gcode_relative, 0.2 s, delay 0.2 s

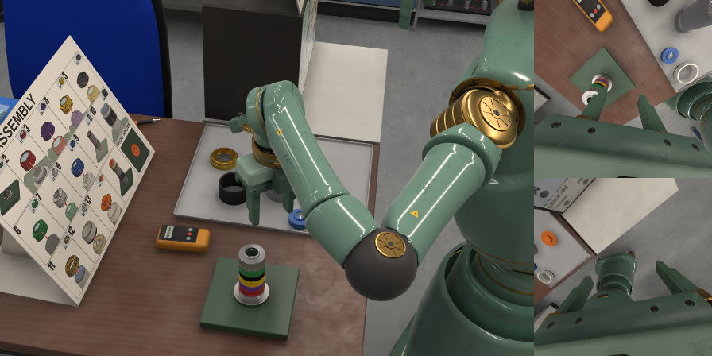R 380 -158 263, 0 0 -100, 0 -100 0, 110. L 363 417 160, 0 0 -100, -46 -89 0, 54. Base. Camera -87 1172 1032, 39 -63 -67, -84 -54 3

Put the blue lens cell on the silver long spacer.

T2 G91 G1 X5.3 Y-34.9 Z-3.2 A-0.3 B0.1 C-3.9 S54.0
